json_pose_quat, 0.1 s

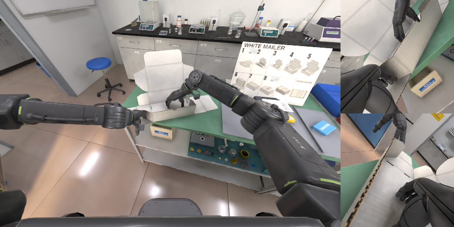R 590 -30 815, 1 1 -100, 2 100 1, 65, tips 13 0 105, 17 78 105, 3 79 105, -11 79 102, -23 79 90. L 455 138 827, 3 -1 -100, -98 22 -3, 81, tips 13 11 103, 17 -86 105, 3 -88 106, -10 -90 102, -24 -88 86. Base. Head 0 48. Camera 129 0 1271, 67 0 -74, 0 -100 0
{"right": {"position": [0.590, -0.030, 0.815], "rotation": [0.004, 0.010, 1.000, 0.005], "gripper": 0.065, "thumb": [0.013, 0.000, 0.105], "index": [0.017, 0.078, 0.105], "middle": [0.003, 0.079, 0.105], "ring": [-0.011, 0.079, 0.102], "little": [-0.023, 0.079, 0.090]}, "left": {"position": [0.455, 0.138, 0.827], "rotation": [0.010, -0.625, 0.780, -0.012], "gripper": 0.081, "thumb": [0.013, 0.011, 0.103], "index": [0.017, -0.086, 0.105], "middle": [0.003, -0.088, 0.106], "ring": [-0.010, -0.090, 0.102], "little": [-0.024, -0.088, 0.086]}, "base": [0.000, 0.000, 0.000], "head": [-0.001, 0.839]}

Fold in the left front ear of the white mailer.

{"right": {"position": [0.590, -0.031, 0.803], "rotation": [0.000, 0.010, 1.000, 0.001], "gripper": 0.051, "thumb": [0.015, 0.008, 0.106], "index": [0.017, 0.079, 0.105], "middle": [0.003, 0.078, 0.107], "little": [-0.024, 0.080, 0.089]}, "left": {"position": [0.470, 0.118, 0.830], "rotation": [0.010, -0.681, 0.732, -0.011], "thumb": [0.012, 0.010, 0.103], "index": [0.017, -0.088, 0.104], "middle": [0.003, -0.091, 0.106], "ring": [-0.010, -0.089, 0.102], "little": [-0.024, -0.087, 0.086]}, "head": [-0.003, 0.839]}
